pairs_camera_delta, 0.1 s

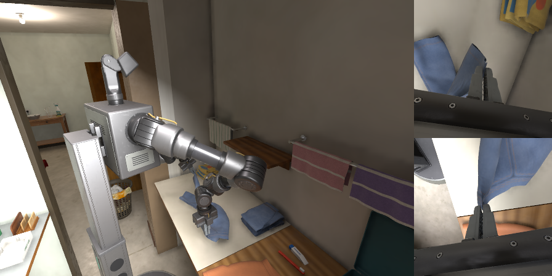R -1 452 983, 8 93 37, 85 -26 46, 3. L -96 238 1440, 40 71 58, 77 -60 21, 4. Base. Camera 874, -5 -94 -33

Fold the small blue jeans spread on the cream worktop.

R: position x=+0 y=+0 z=+0 grip=+2 | L: position x=-27 y=+16 z=-3 rotation rx=-0.4 ry=-0.6 rz=+1.9 grip=+2 | base forward=+0 left=+0 turn_left=+0.0
